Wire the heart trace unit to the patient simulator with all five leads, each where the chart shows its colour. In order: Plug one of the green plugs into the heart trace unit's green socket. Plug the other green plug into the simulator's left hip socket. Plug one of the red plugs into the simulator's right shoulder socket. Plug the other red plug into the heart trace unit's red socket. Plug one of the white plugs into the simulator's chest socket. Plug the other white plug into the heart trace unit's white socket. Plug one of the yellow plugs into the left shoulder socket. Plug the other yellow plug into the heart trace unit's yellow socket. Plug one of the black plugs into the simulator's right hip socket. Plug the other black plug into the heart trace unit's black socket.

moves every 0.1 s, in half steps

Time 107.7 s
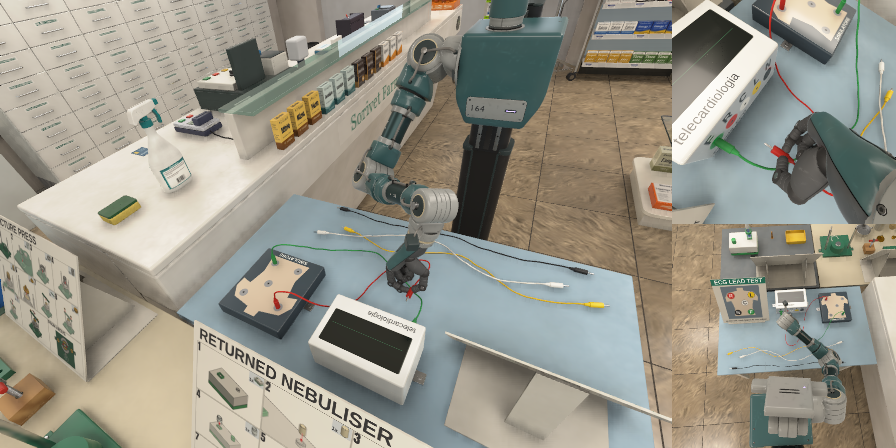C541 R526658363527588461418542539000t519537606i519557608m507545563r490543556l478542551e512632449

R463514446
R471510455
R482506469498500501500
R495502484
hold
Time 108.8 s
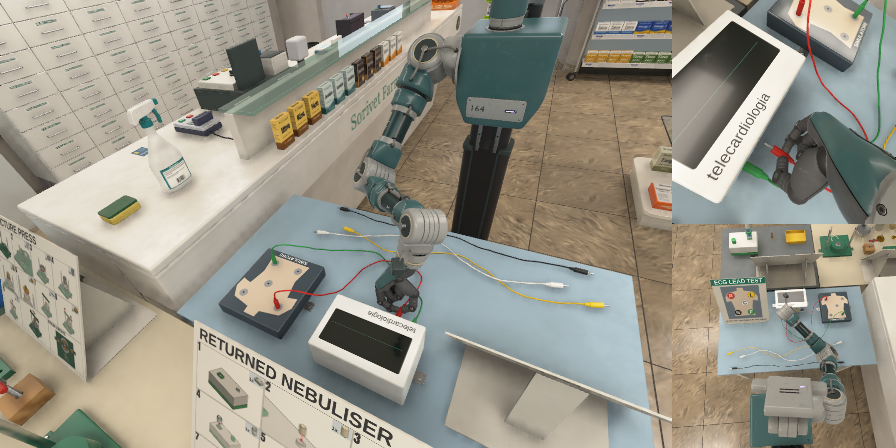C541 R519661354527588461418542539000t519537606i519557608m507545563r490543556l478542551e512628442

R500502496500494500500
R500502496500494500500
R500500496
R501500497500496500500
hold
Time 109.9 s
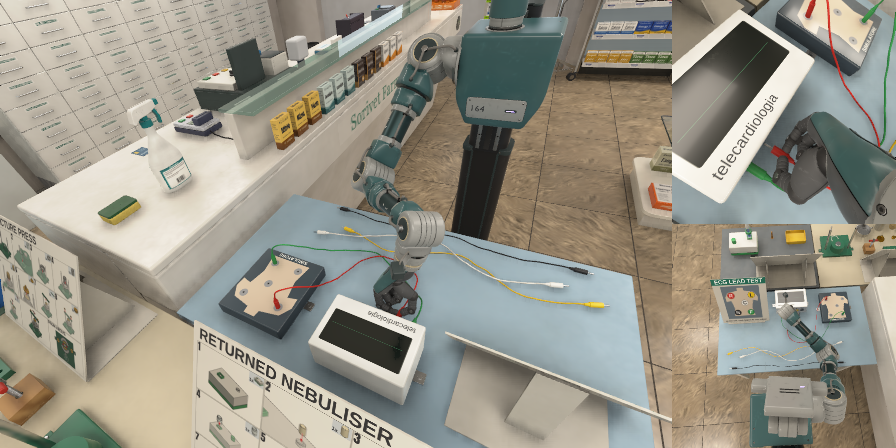C541 R519661353529588462416542535000t519538606i519557608m507545563r490543556l478542551e512627441

R502498499t503517489
R499498498
R500498496
hold
R501500497
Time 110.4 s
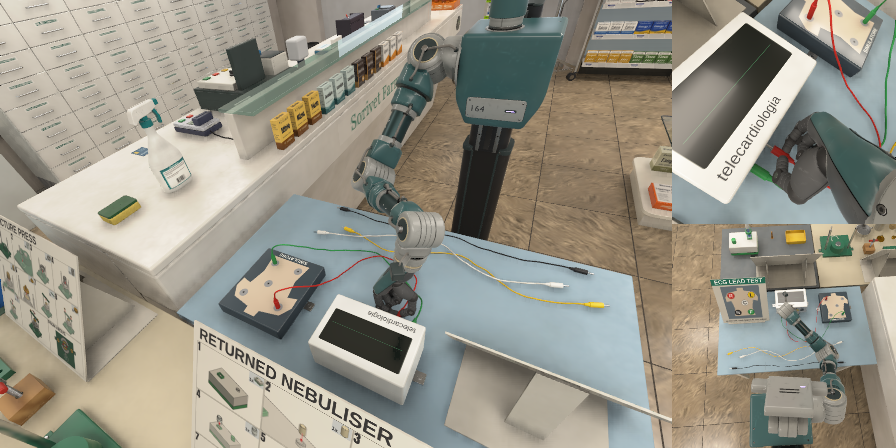C541 R519661352529588462416542535000t519538606i519557608m507545563r490543556l478542551e512627441

R499500498
R498500497
R500500496
R500500496
R500498496
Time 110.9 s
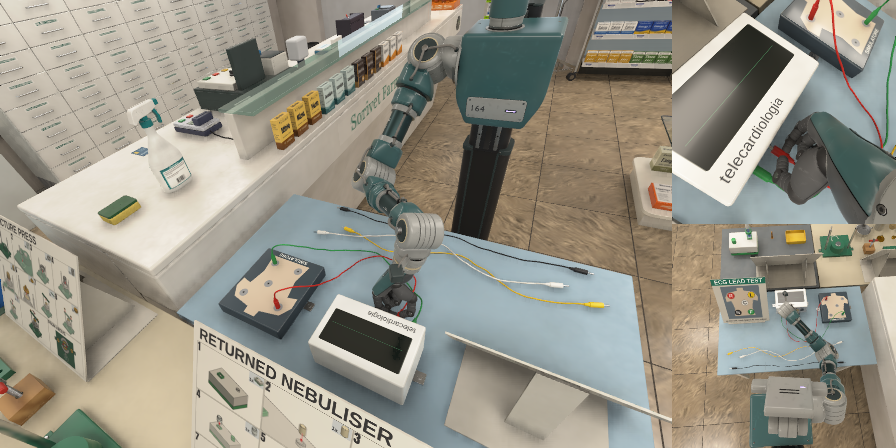C541 R518661351529588462416542535000t519537606i519557608m507545563r490543556l478542551e512626440

R498498494
hold
R500498496
R500498496
R498500494
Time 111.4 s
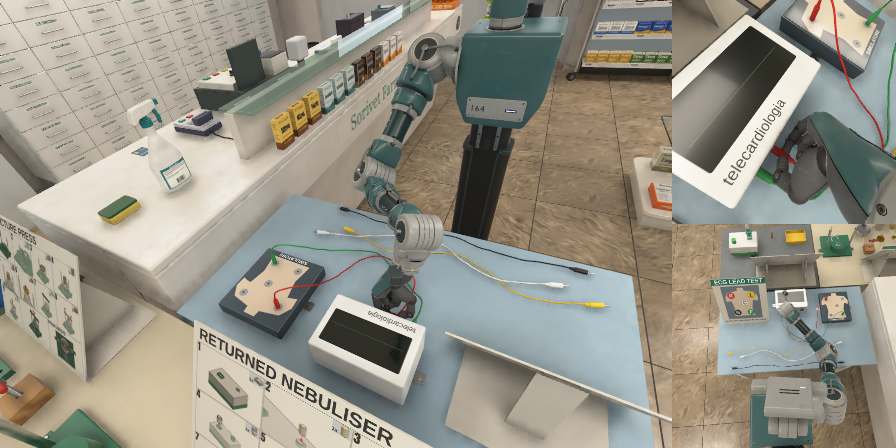C541 R518661350529588462416542535000t519538606i519557608m507545563r490543556l478542551e512626439

hold
hold
R500498493
hold
R499498491
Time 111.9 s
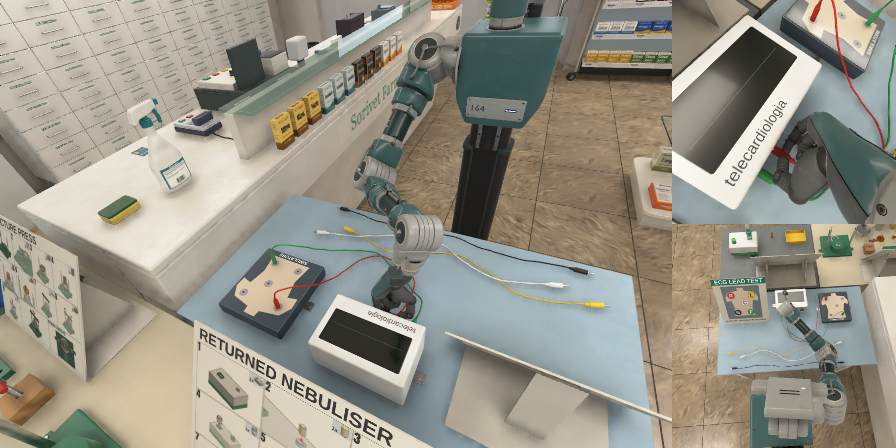C541 R517661350529588462417542535000t518538606i519557608m507545563r490543556l478542551e512626439

hold
R497498492
hold
R497498492
R496500491
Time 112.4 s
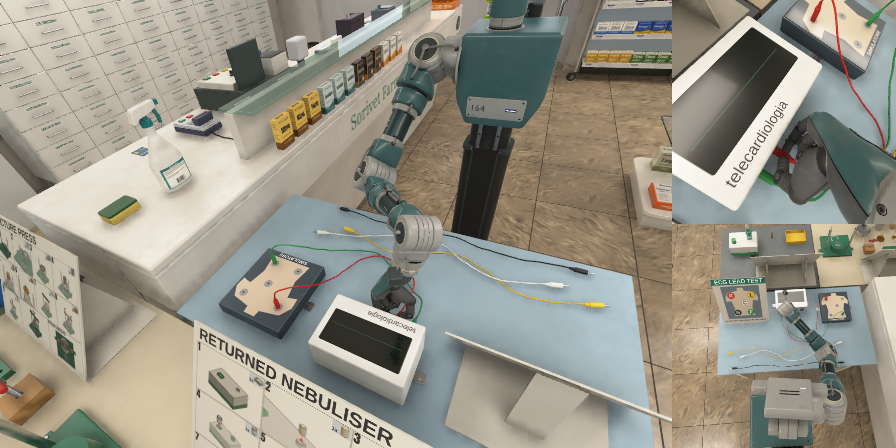C541 R517661350529588462417542535000t518538606i518557608m507545563r490543556l478542551e512626439

hold
R502500499
hold
R502500499
hold
hold
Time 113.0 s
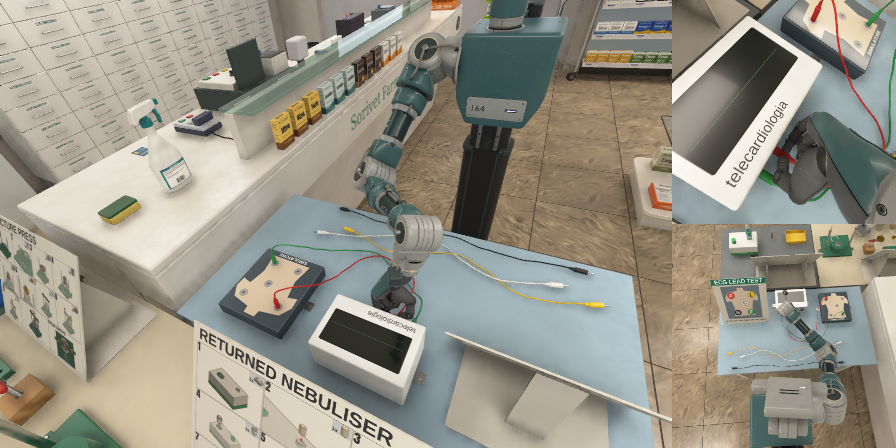C541 R517661350529588462416542535000t518537606i518557608m507545563r490543556l478542551e512626439

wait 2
R501498497t504518489i504483489
Ri504483488
R500498496t503519488
hold
R498498494
hold
R499498491
hold
R497498492
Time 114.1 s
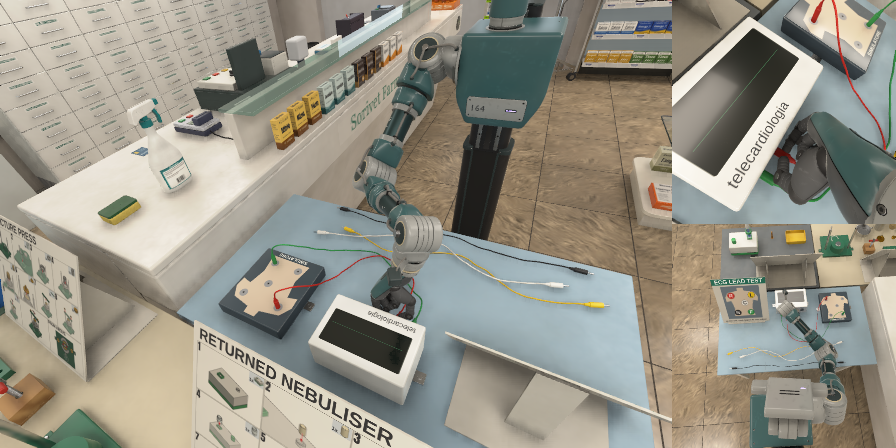C541 R517661349529588462417542535000t518538606i518557608m507545563r490543556l478542551e513626438

R498498494
R498498494
R497498492
hold
R497498492
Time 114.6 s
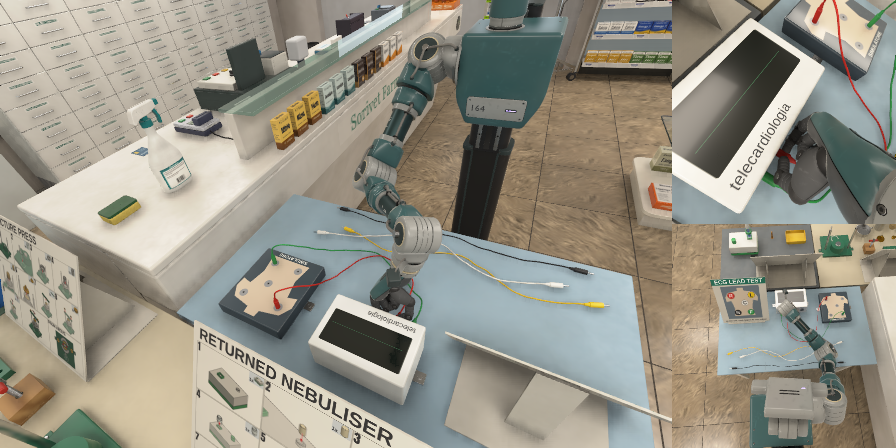C541 R517661349529588462417542535000t517538606i518557607m507545563r490543556l478542551e513625438

hold
R499498491e493490493
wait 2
R497498492
hold
R498498494
R500498496
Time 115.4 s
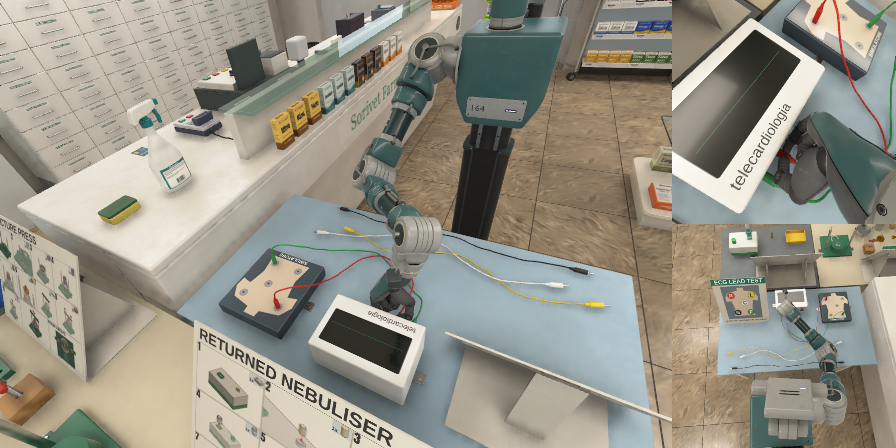C541 R517661349529588462417542535000t517538606i518557608m507545563r490543556l478542551e512624438

R501498497
R502498499
R503498501
hold
R502498503
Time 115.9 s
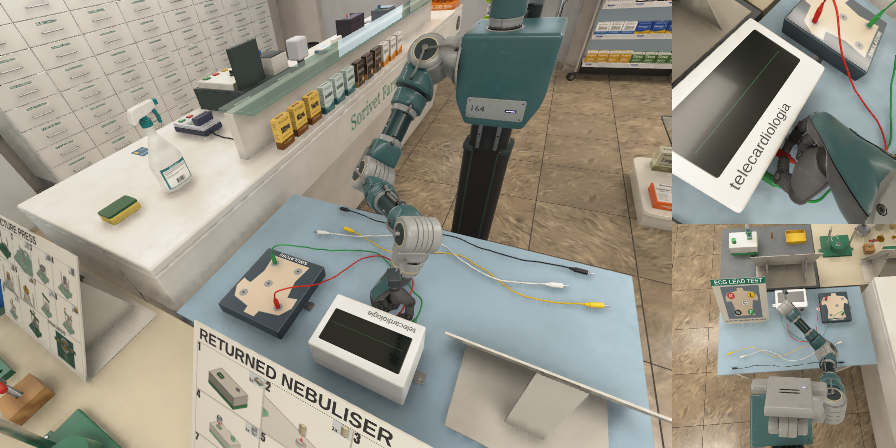C541 R517661349529588462417542535000t518538606i518557608m507545563r490543556l478542551e511625438

hold
hold
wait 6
R504498502
hold
hold
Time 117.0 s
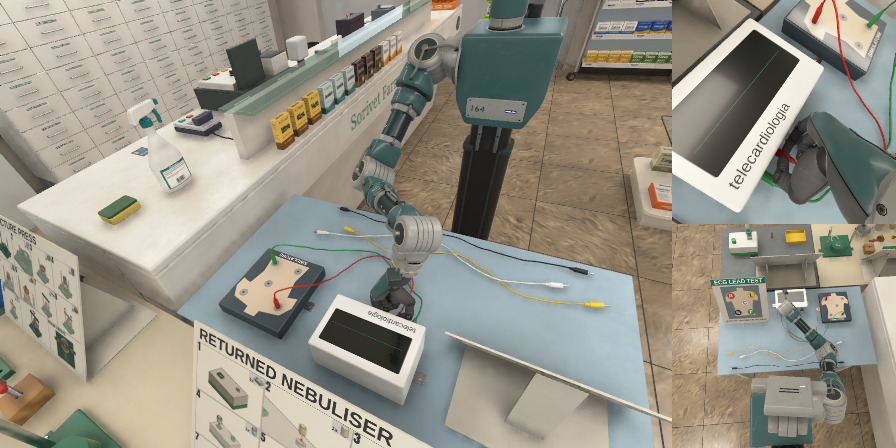C541 R517661349529588462416542535000t519538606i518557608m507545563r490543556l478542551e511625439

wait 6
Rt502510495i502491495
Rt499500500i500499500
Rt500499500i500501500
R504500502t500498500i500501500
Rt500498500i500502500
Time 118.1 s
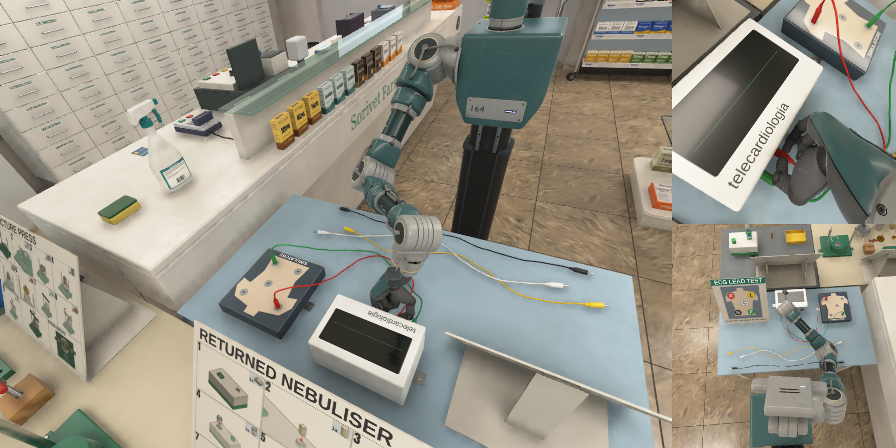C541 R517661349529588462416542535002t519535606i519559608m507545563r490543556l478542551e511625439

Rt500498500i500503500
Rt499493500i499507500m500499504r500498504l500499503
Rm500499506
Rm500500506r500498507l501498506
Rm500500506l500499503
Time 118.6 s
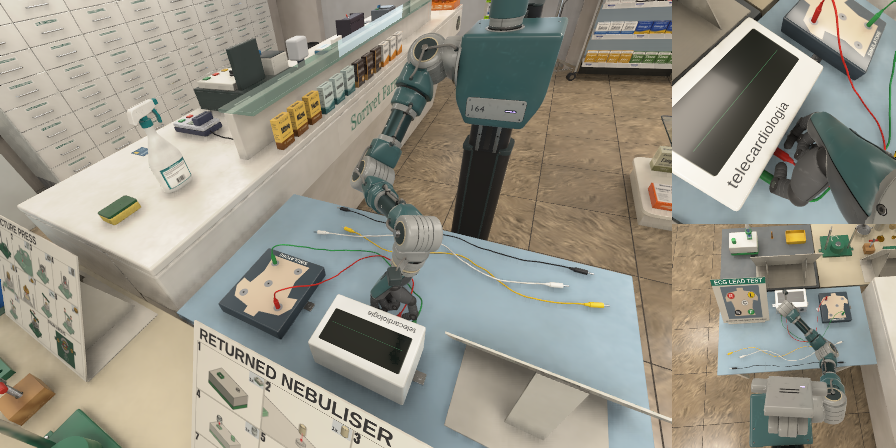C541 R517661349529588462416542535012t518528606i518566608m507544569r490541562l478540556e511625439

Rm500500505r500500504l500500503
Rm500499504r500500502l500500502
R501496502r500500503l501499503
R500492504
R498486508
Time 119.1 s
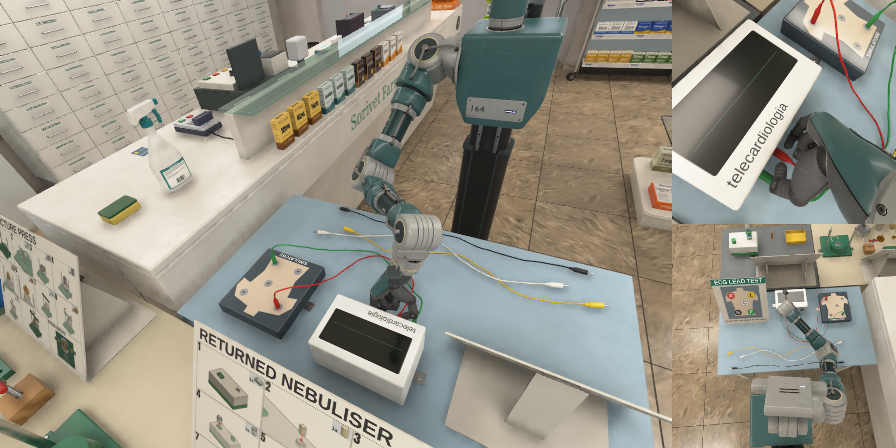C541 R517660350529588462416542535012t518528606i518566608m507543574r490540566l479539559e511625439

R499482513
R498478515
R500476514
R499480513
R498486508
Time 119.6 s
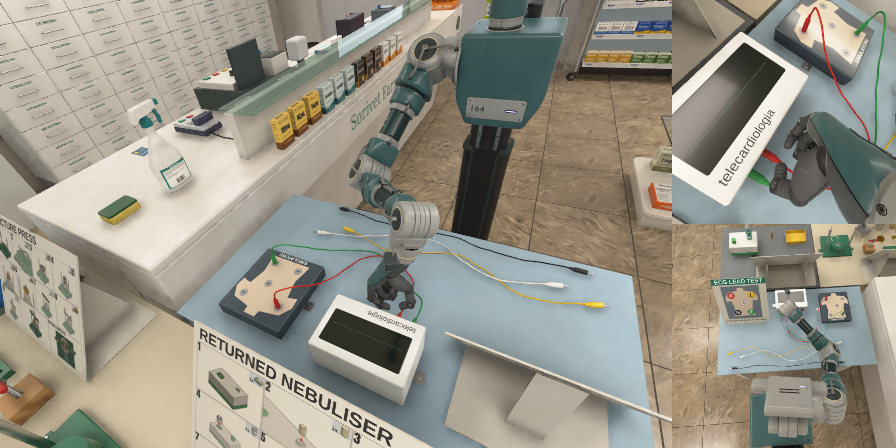C541 R516655353529588462416542535012t518528606i518566608m507543574r490540566l479539559e509625441

R499490506
hold
hold
hold
R501494513502496503500
R501486528507490507500e480492510
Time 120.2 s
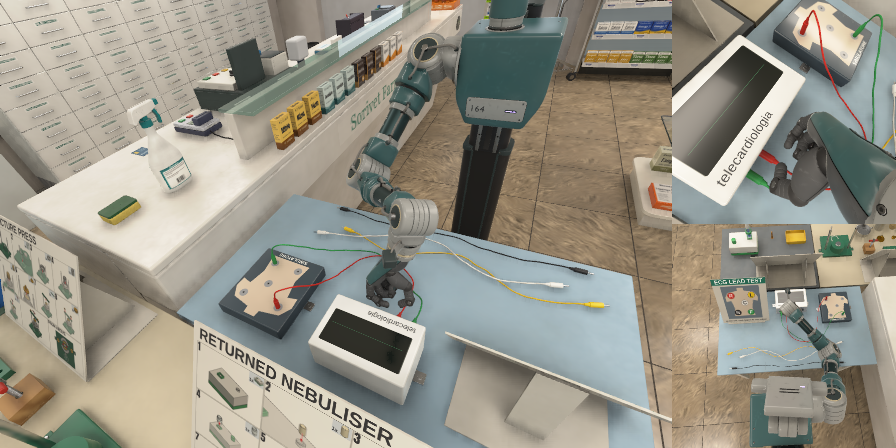C541 R515654354529588463416542534012t518528606i518566608m507543574r490540566l479539559e508625441

R500478548512482511500
R499472558514476515500
R496472560515472516500e459476524
R491478553515472516500e445456521
R486484545517472515500e441446519
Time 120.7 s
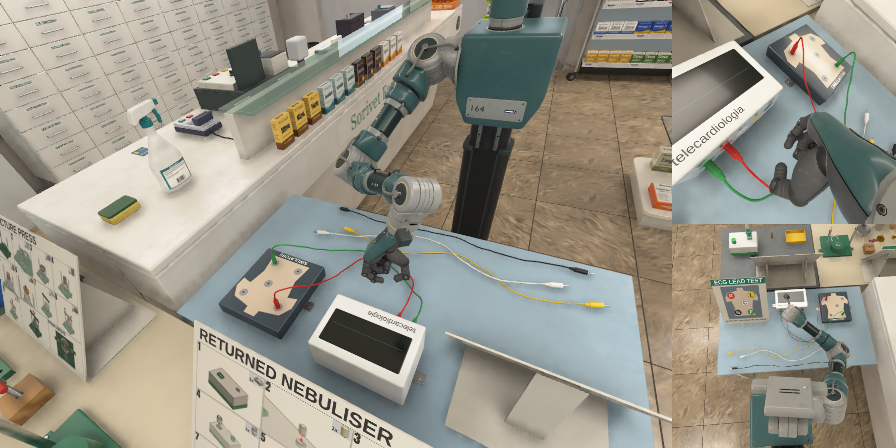C541 R514648368523595479406527520012t518528606i518566608m507543574r490540566l479539559e499619447

R484490541517472515500e449450516
R483492540517472515500e459458517
R480492539517474515500
R482492538517474515500e470466519
R482494538515472516500
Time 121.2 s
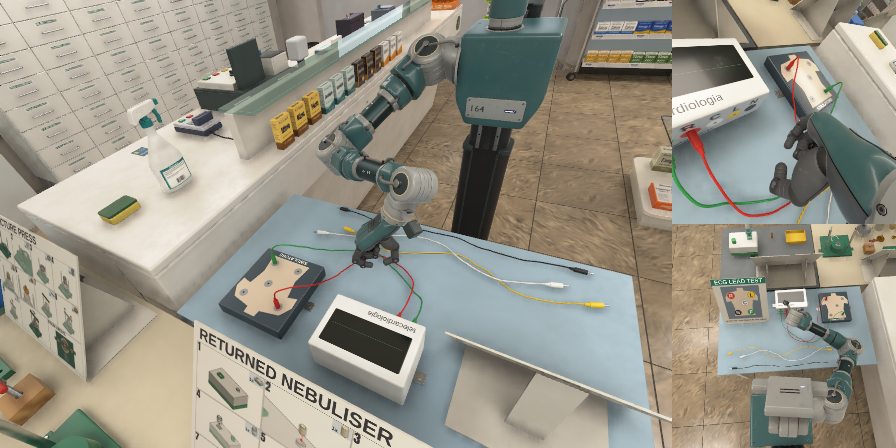C541 R508647379513599497401513500012t518528606i518566608m507543574r490540566l479539559e488609452

R483494537515472516500
R483494537515472516500e475470521
R482494535515474516500e471460518
R480496536517474515500e471454518
R482496538517474515500
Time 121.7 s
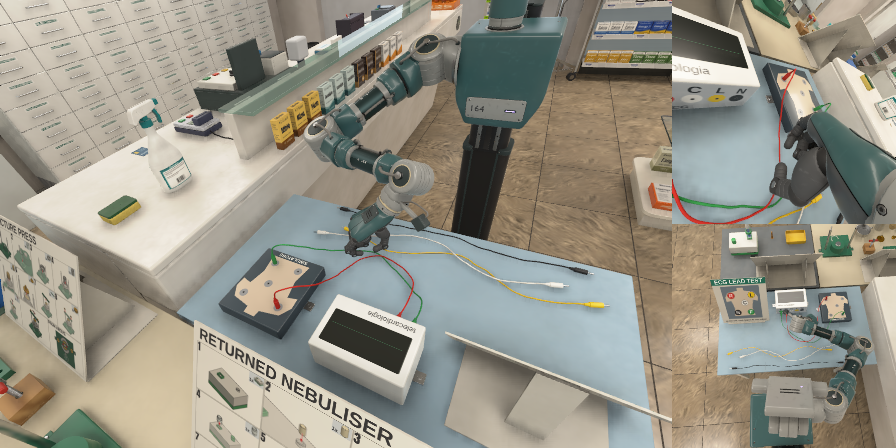C541 R502646388497599512403500477012t518528606i518566608m507543574r490540566l479539559e482600457

R483494540515472516500
R484496539515472516500
R483496537516472518500
R482498535516474518500
R480496536515474516500
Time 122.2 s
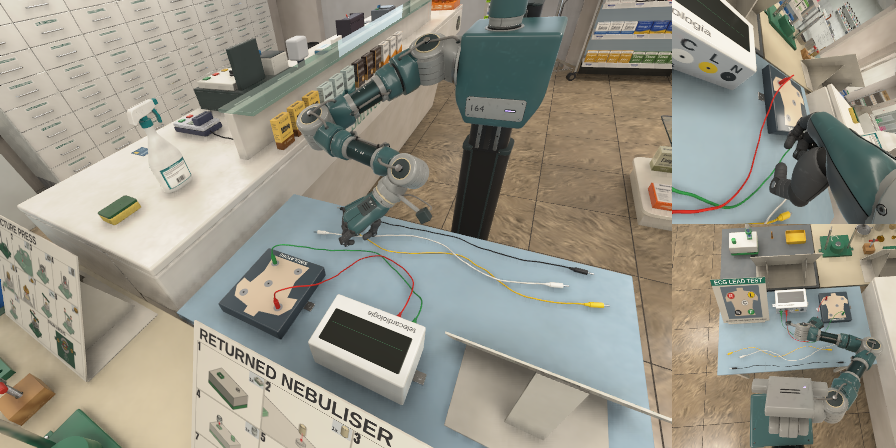C541 R497645398479595523412491454012t518528606i518566608m507543574r490540566l479539559e478595464

R482494538517474515500
R483494540517472515500e484472534
R483496540515472516500
R480498539515472516500
R478504540515474516500
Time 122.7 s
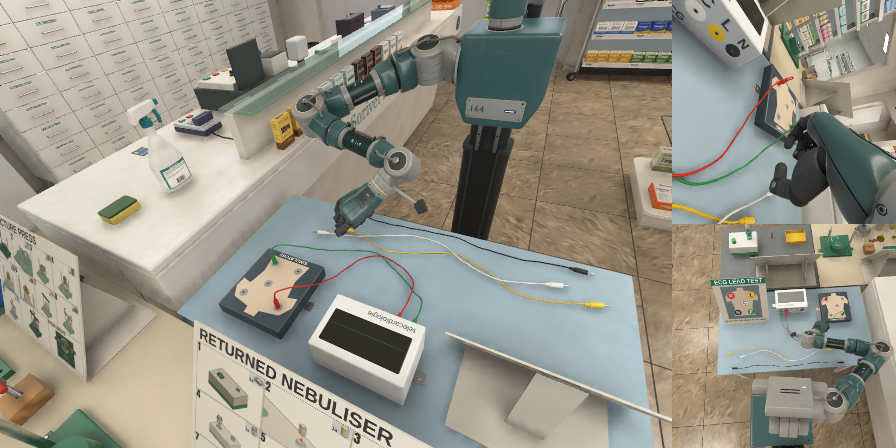C541 R490643408460587528427488432012t518528606i518566608m507543574r490540566l479539559e474589473

R477512541515474516500
R472520542515474516500
R470526543517472515500
R469528544517472515500
R469528544515472516500
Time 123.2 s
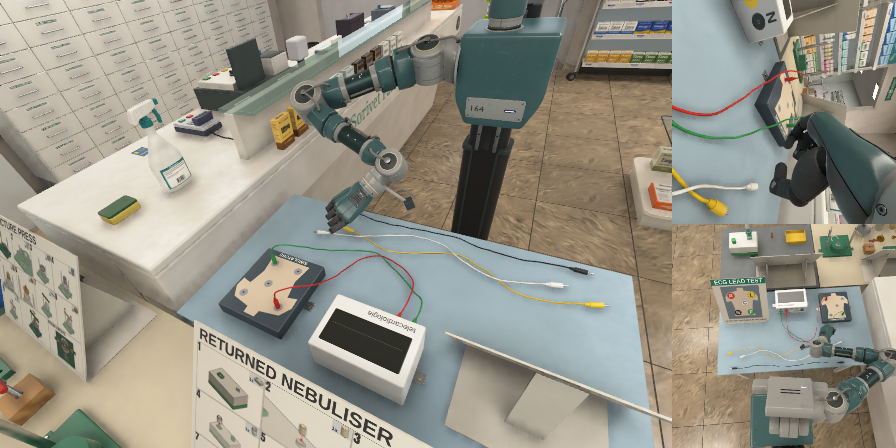C541 R482648419441576528447491416012t518528606i518566608m507543574r490540566l479539559e473586486

R469528544515472516500
R467530545515474516500
R466532543515474516500
R466536543515474516500
R468538539513478513500
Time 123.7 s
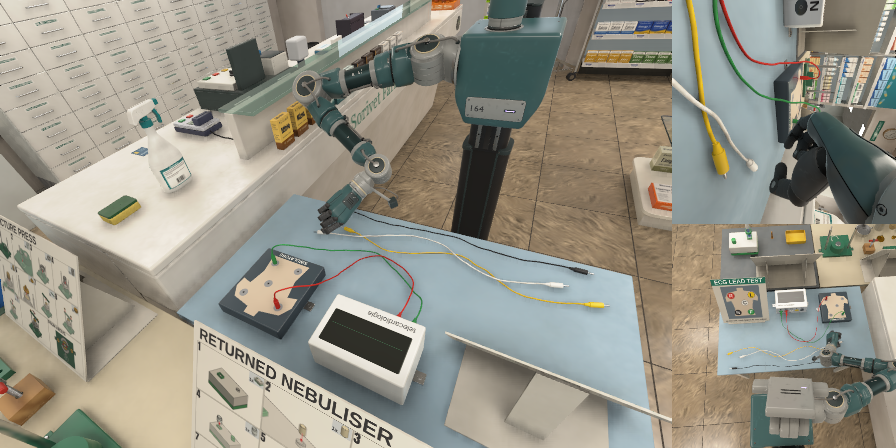C541 R473656429425563522469497405012t518528606i518566608m507543574r490540566l479539559e474583500

R471540533508484509500
R481538519503490505500
R494536509
R501522502
hold
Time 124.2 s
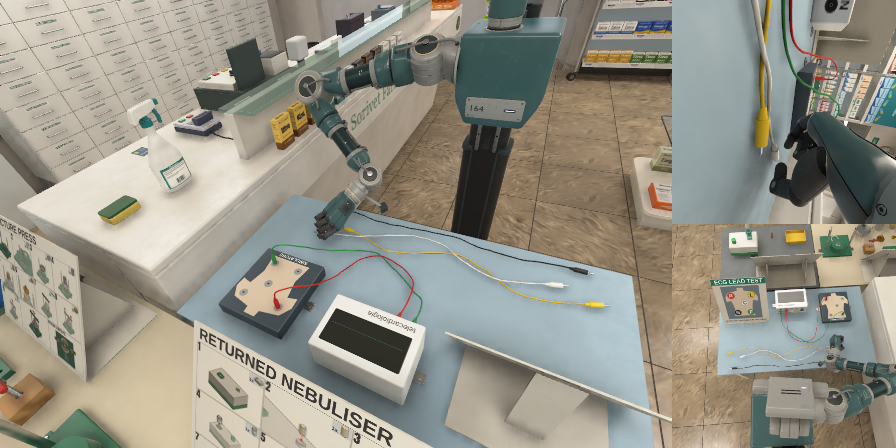C541 R468665434421559518477500403012t518528606i518566608m507543574r490540566l479539559e475584503

hold
hold
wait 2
R502502499
R501508497
R501512497
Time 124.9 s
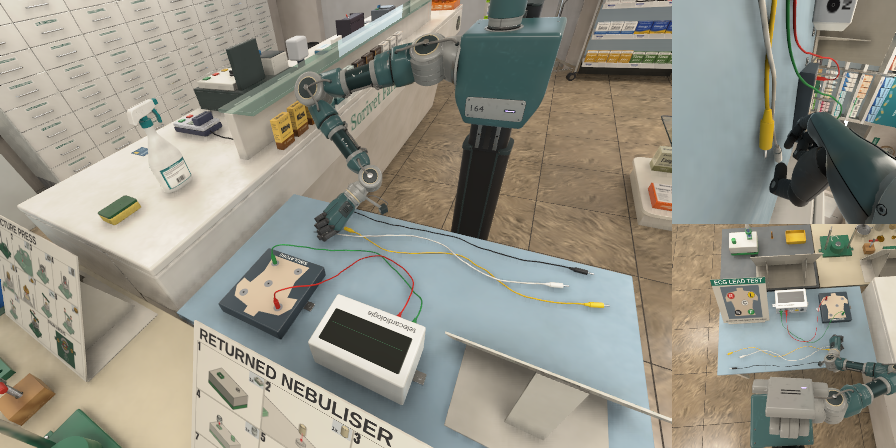C541 R468666434421559518477500403012t518528606i518566608m507543574r490540566l479539559e475584502

R501508497
R502504499
R503502501
R503502501
hold
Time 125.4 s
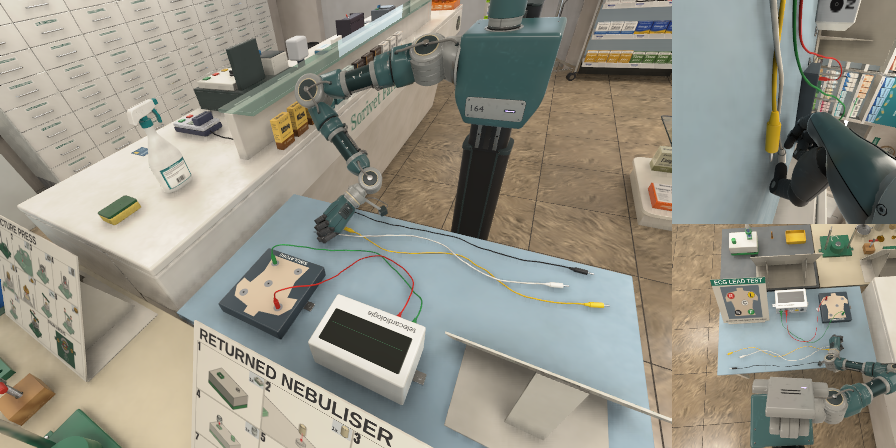C541 R468667433421559518477500403012t518528606i518566608m507543574r490540566l479539559e475585502

R502502499
hold
R501502502
hold
hold
R503502501
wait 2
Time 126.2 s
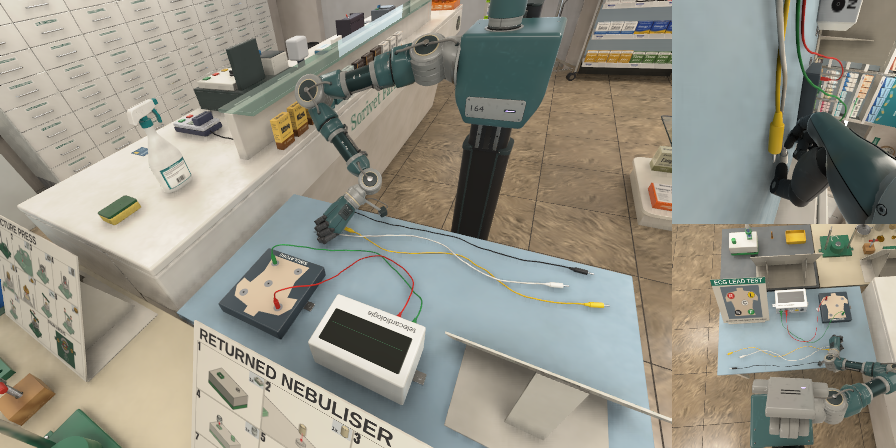C541 R468668433421559518477500403011t517528606i517566608m507543574r490540566l479539559e475586501

R503498501
hold
Rt500500501
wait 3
Rt501501499i500499499
R503500501t501504498i501496498m500500499r500500499l500500499
Rt501507497i501493497m500500497r500500497l500500497
Rt501508497i501492497l501500497
Rt501507498i501494498m500500497r500500497
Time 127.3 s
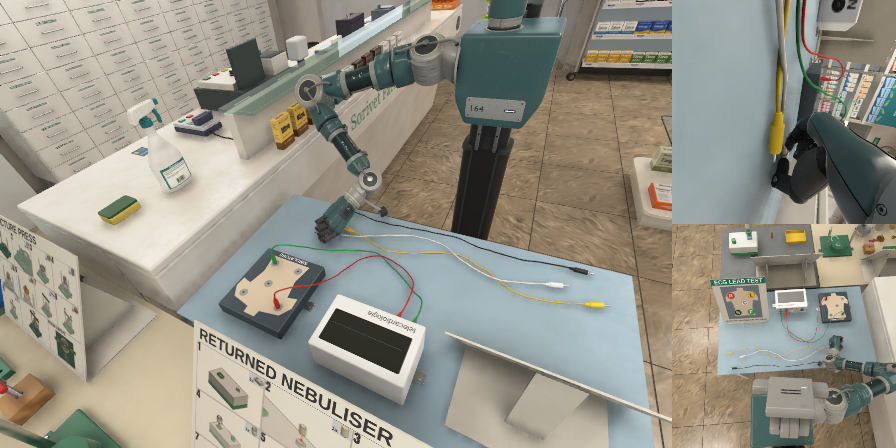C541 R468668433421559518477500403001t518535604i519559605m507543571r490540564l479539557e475586501

Rm500500497r500500497l501501497
Rt500504499i500496499m500500497
Rt500505499i501495499m500500497r500500497l500500498
Rt500505498i501494498m500500497r500500497l500500498
Rt500506498i501493498m500500497l500500498
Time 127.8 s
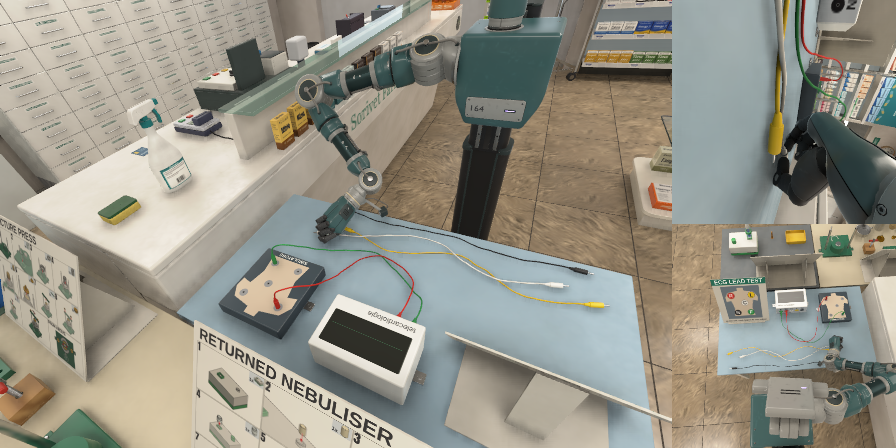C541 R468668433421559518477500403000t518536605i519559606m507543566r491540559l479540553e475586501

Rt501507497i501492497m500500497r500501497l500501498
Rt501508497m500501498
Ri501491496
Rt501509496i502491495m500501499r499501499l500501499
Rt502514493i503487492
R501496502i503486492r499501499
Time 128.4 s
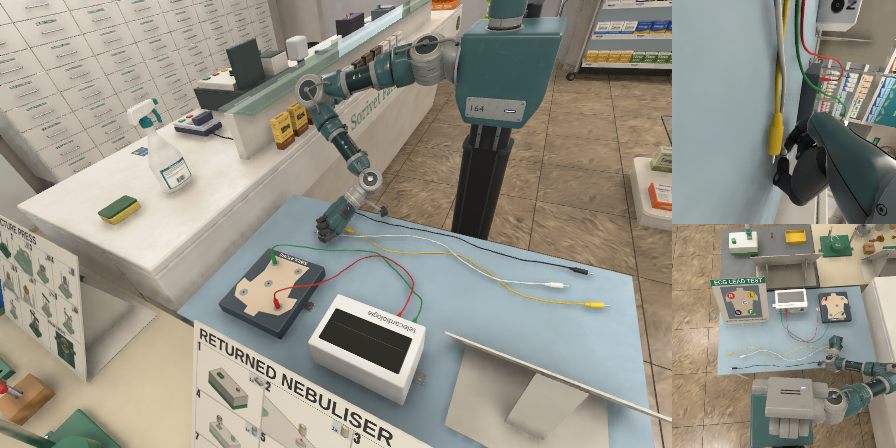C541 R468668433421559518477500403000t517536605i518559607m507544563r490542556l479541551e475586501

R501490502t502514492r500502499l500501500
R501484502
R503480501i503486491
R503478501
R503478501
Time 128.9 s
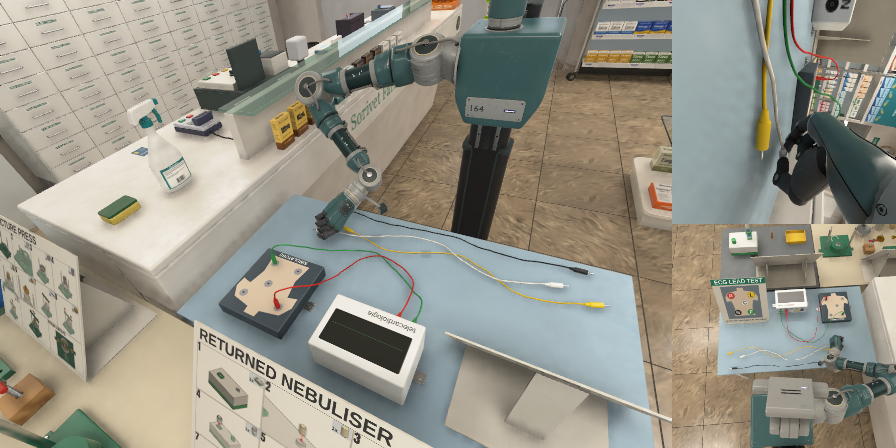C541 R468664434421559518477500403000t518536606i519558608m507545563r490543556l478542551e475584503

R503478501
R502476499
R501470497
R500468496
R498470494
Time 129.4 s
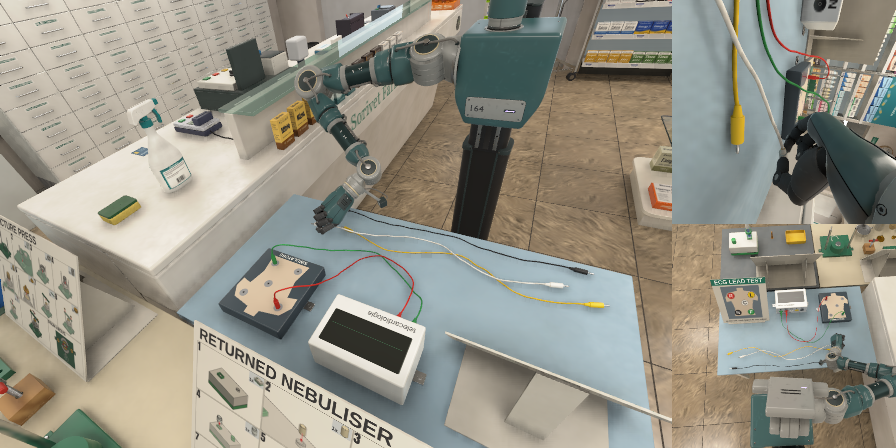C541 R467658433421559518477500403000t518536606i519558608m507545563r490543556l478542551e475581506

R500480496
hold
hold
hold
R503492491500502496500
R504484481496502491500
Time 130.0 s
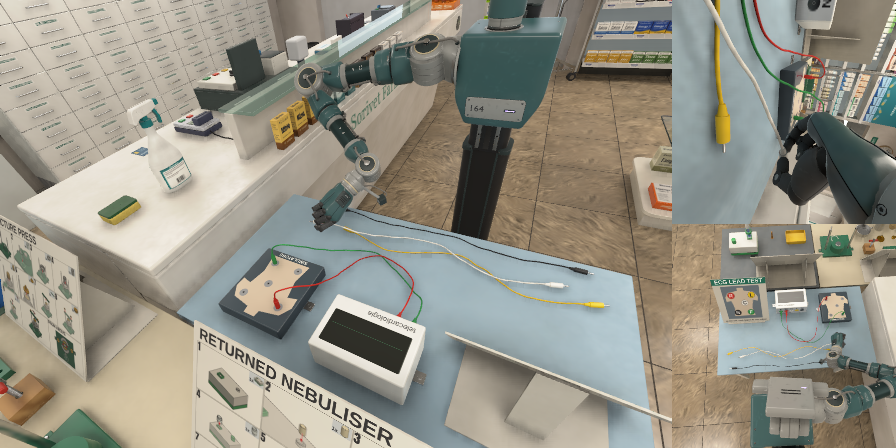C541 R467655432422560519477500403000t518536606i519558608m507545563r490543556l478542551e475580507

R503472465494502483500
R502466458492502477500
R503462453490502473500
R503462453489502472500
R502462451490504473500
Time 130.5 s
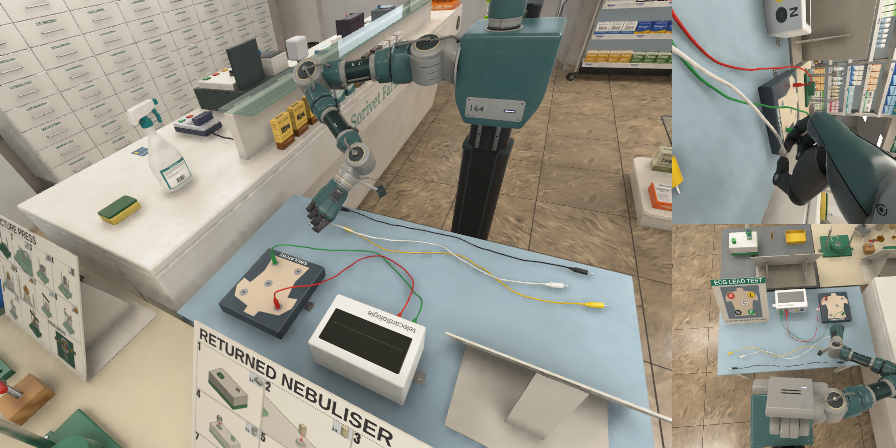C541 R468648421436575515475498403000t518536606i519558608m507545563r490543556l478542551e475576507

R500464452490504473500
R499468453489502472500
R494470457489502472500
R487472458489504469500
R486474459489504469500
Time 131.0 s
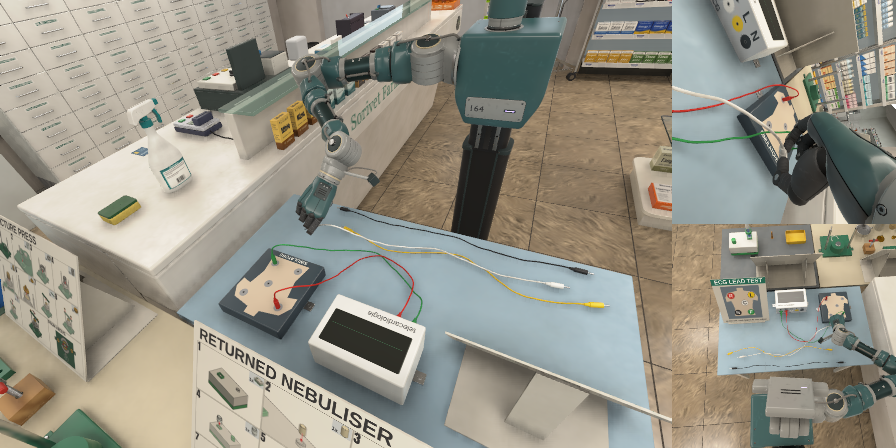C541 R467641410457590510471496404000t518536606i519558608m507545563r490543556l478542551e474574505

R481476460488504470500
R482478461488504470500
R480478461487504468500e496488491
R481478460488502467500
R480478458489502469500
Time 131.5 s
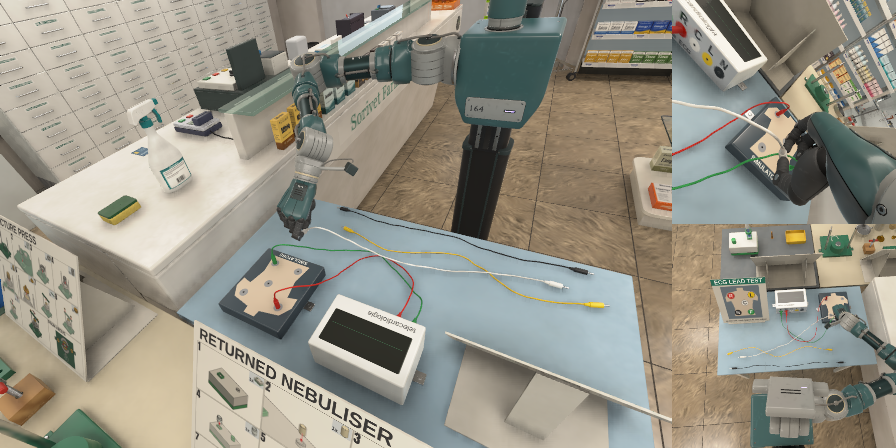C541 R462636399484599501466495406000t518536606i519558608m507545563r490543556l478542551e473571502

R481480460489504469500
R481484462487504468500
R478488466487504468500
R472496471489504469500
R468504473489504469500
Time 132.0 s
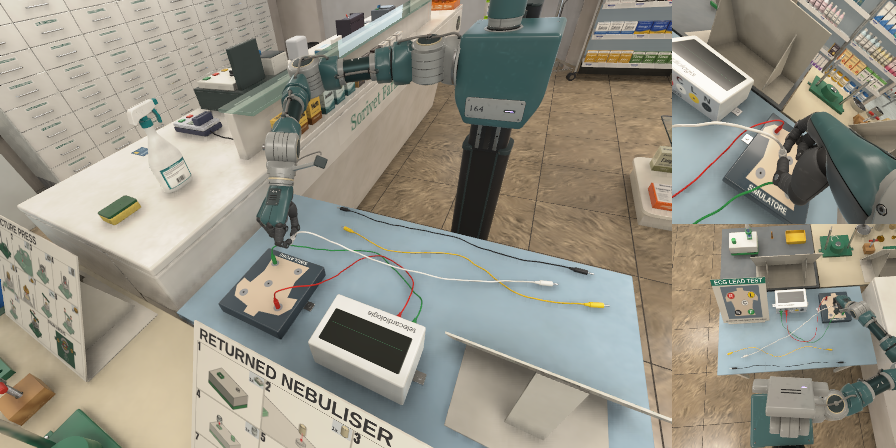C541 R457633389512599491462496407000t518536606i519558608m507545563r490543556l478542551e472572497

R464510478488504470500
R463514483488504470500
R460516485488504470500
R461518484488504467500
R461520484488504467500
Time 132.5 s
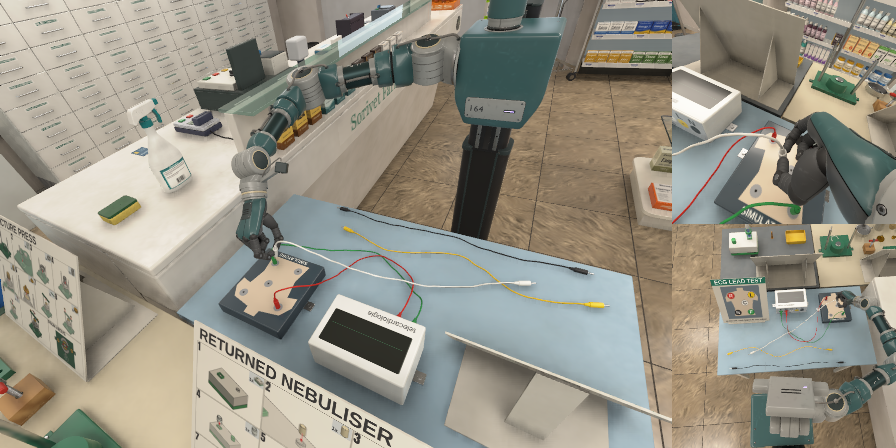C541 R447637384538591481459498409000t518536606i519558607m507545563r490543556l478542551e471578489

R464522485488504470500
R469528489488504474500
R477536493491504479500
R485544498496502486500e509532454
R491546501497502492500
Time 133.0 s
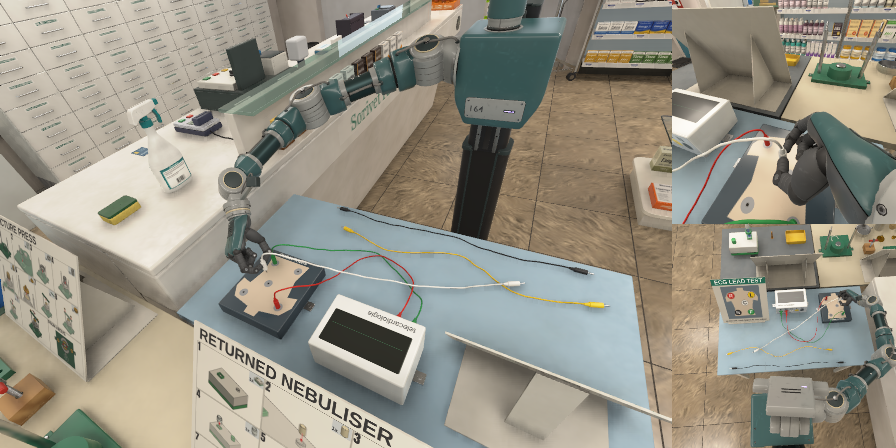C541 R440645381555579473456500410000t518536606i519558607m507545563r490543556l478542551e473587478

R497540502498500497500
R499530503499500498500
R501516502
hold
hold
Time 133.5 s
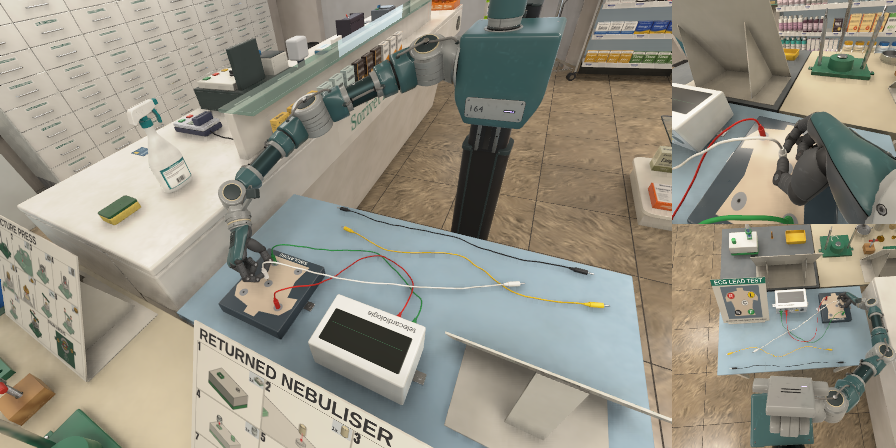C541 R439652381557577472456500410000t518536606i519558607m507545563r490543556l478542551e474591474

hold
hold
hold
R506494501
hold
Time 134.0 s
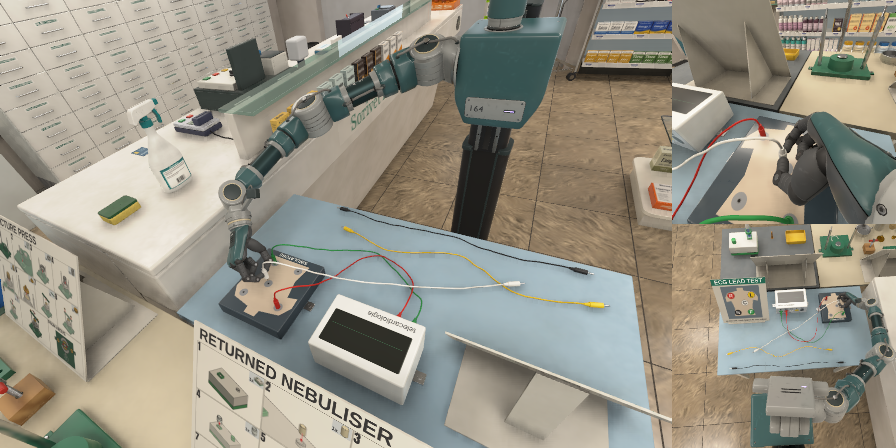C541 R439651381557577472456500410000t518536606i519558607m507545563r490543556l478542551e474591475

hold
hold
R503500501
R503502501499500498500
R501504502
R501506502
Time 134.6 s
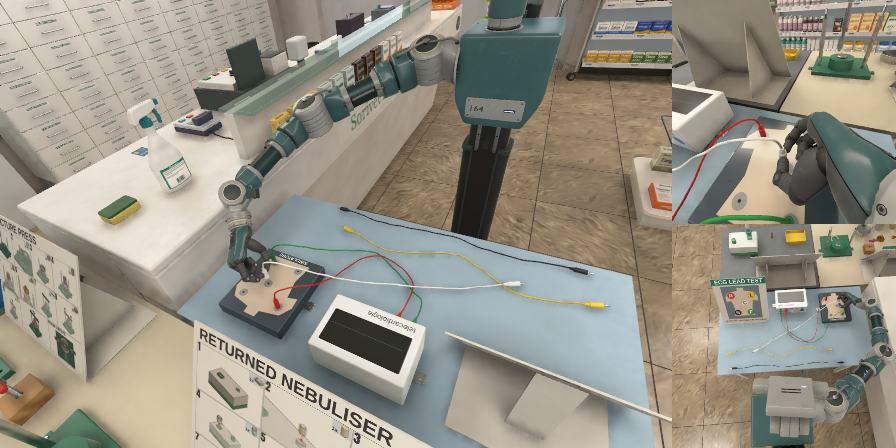C541 R439652381557577471455500410000t518536606i519558607m507545563r490543556l478542551e474591474

R501506502498500501500
R500506504t502514493i503486490
R500506504
hold
hold
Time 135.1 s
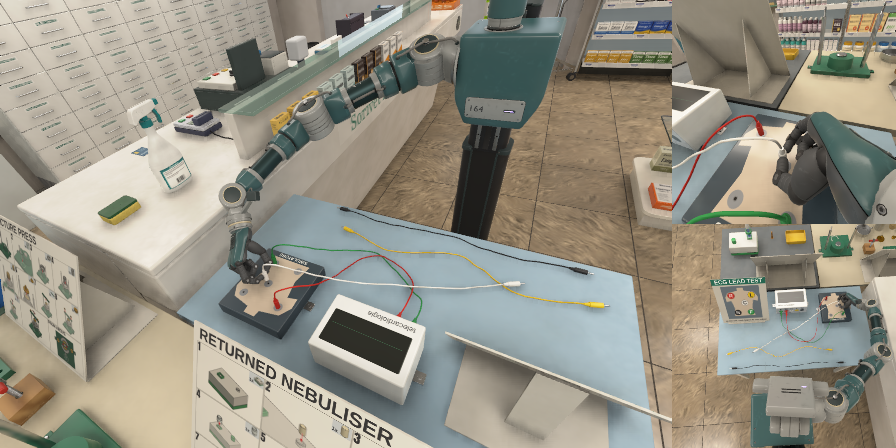C541 R438654381557577471455499410000t518536606i518558607m507545563r490543556l478542551e475593473

R503498501
hold
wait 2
Rt502516490i504484489
R503500501t502517490
R503502501i504483489
